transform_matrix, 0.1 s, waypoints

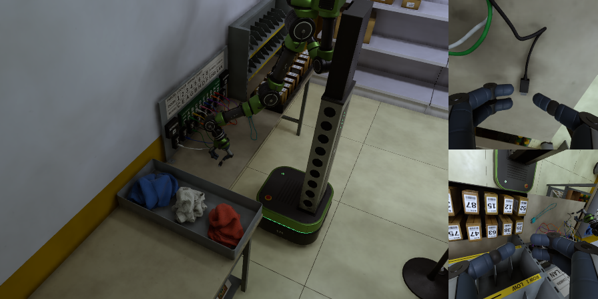R 299 -322 367, 10 46 -88, -24 87 43, 22, tips 0 -20 130, 12 18 131, -12 19 130. L 354 456 38, 2 9 -100, -98 -18 -4, 27, tips 0 22 130, 12 -22 130, -12 -22 130. Base. Camera -399 1796 1490, 36 -65 -67, -87 -48 1
right matrix: -0.965 -0.242 0.105 0.299 -0.168 0.872 0.460 -0.322 -0.203 0.426 -0.882 0.367; gripper: 0.022; thumb: 0.000 -0.020 0.130; index: 0.012 0.018 0.131; middle: -0.012 0.019 0.130
left matrix: 0.180 -0.983 0.020 0.354 -0.980 -0.178 0.091 0.456 -0.086 -0.036 -0.996 0.038; gripper: 0.027; thumb: 0.000 0.022 0.130; index: 0.012 -0.022 0.130; middle: -0.012 -0.022 0.130
base: 0.000 0.000 0.000

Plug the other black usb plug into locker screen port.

right matrix: -0.965 -0.242 0.105 0.299 -0.168 0.872 0.461 -0.322 -0.203 0.427 -0.881 0.367; index: 0.012 0.019 0.131; middle: -0.012 0.019 0.131
left matrix: 0.180 -0.983 0.020 0.353 -0.980 -0.177 0.091 0.456 -0.086 -0.036 -0.996 0.022; thumb: 0.000 0.023 0.130
base: 0.000 0.000 -0.001
